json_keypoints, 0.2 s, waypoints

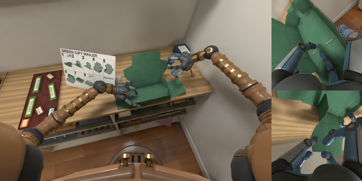R 749 -237 151, 18 72 -67, -10 69 72, 15, tips 0 0 178, 35 0 133, 0 34 132, -34 0 132. L 569 21 42, 21 -73 -65, -96 -29 2, 178, tips 0 101 180, 14 0 179, 16 -96 182, -26 1 174. Base. Head 1 57. Camera 108 2 823, 54 1 -84, 2 -100 0
{"right": {"points": [727.8, -324.2, 231.2, 751.0, -249.2, 138.8, 747.5, -225.2, 164.0], "thumb": [0.0, -0.1, 178.5], "index": [34.7, -0.1, 132.5], "middle": [-0.2, 34.4, 131.9], "ring": [-34.0, 0.2, 131.6]}, "left": {"points": [543.2, 108.7, 119.1, 474.0, -8.4, 43.6, 663.4, 49.8, 39.7], "thumb": [0.0, 101.5, 179.7], "index": [14.5, -0.2, 179.1], "middle": [15.7, -96.4, 182.0], "ring": [-25.6, 1.4, 173.8]}, "base": [0.0, 0.0, 0.000], "head": [0.020, 0.999]}

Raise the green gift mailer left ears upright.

{"right": {"points": [685.5, -374.1, 247.9, 701.6, -302.6, 151.3, 700.3, -277.7, 175.8], "thumb": [0.0, 0.0, 178.5], "index": [34.7, -0.7, 132.4], "middle": [-0.1, 34.2, 131.9], "ring": [-33.9, 0.2, 131.6]}, "left": {"points": [540.5, 108.3, 115.3, 475.6, -7.8, 39.9, 657.0, 47.4, 37.2], "thumb": [0.0, 100.6, 180.0], "index": [14.4, -0.3, 179.1], "middle": [15.4, -88.3, 183.4], "ring": [-40.6, 1.1, 179.2]}, "base": [-0.2, -0.1, 0.001]}
